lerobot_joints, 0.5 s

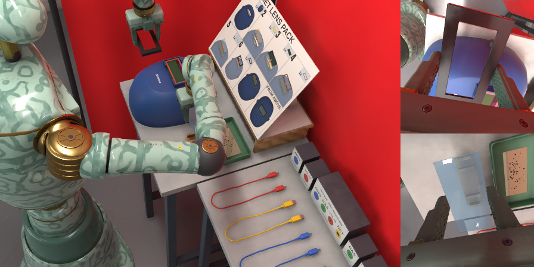R joints 83 35 -85 99 -134 109 134, 464 -152 1031, 0 0 -100, 96 -26 0, 50. L joints 98 35 -99 94 124 -100 -16, 493 172 1074, 1 0 -100, 97 -26 0, 66. Torso joints 416. Base. Camera -110 -893 2249, 36 45 -81, 81 -58 4
{"right_j1.pos": 82.7, "right_j2.pos": 35.3, "right_j3.pos": -85.5, "right_j4.pos": 99.5, "right_j5.pos": -134.1, "right_j6.pos": 108.8, "right_j7.pos": 134.1, "right_grip.pos": 46, "left_j1.pos": 98.3, "left_j2.pos": 35.5, "left_j3.pos": -98.8, "left_j4.pos": 93.9, "left_j5.pos": 124.0, "left_j6.pos": -100.4, "left_j7.pos": -15.8, "left_grip.pos": 60, "t1.pos": 415.8, "forward.pos": 0.0, "left.pos": 0.0, "turn_left.pos": 0.0}

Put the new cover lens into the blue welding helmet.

{"right_j1.pos": 87.5, "right_j2.pos": 16.9, "right_j3.pos": -84.6, "right_j4.pos": 85.0, "right_j5.pos": -134.9, "right_j6.pos": 111.1, "right_j7.pos": 136.4, "right_grip.pos": 43, "left_j1.pos": 98.4, "left_j2.pos": 35.5, "left_j3.pos": -98.8, "left_j4.pos": 94.0, "left_j5.pos": 124.0, "left_j6.pos": -100.4, "left_j7.pos": -15.8, "left_grip.pos": 51, "t1.pos": 415.7, "forward.pos": 0.0, "left.pos": 0.0, "turn_left.pos": 0.0}
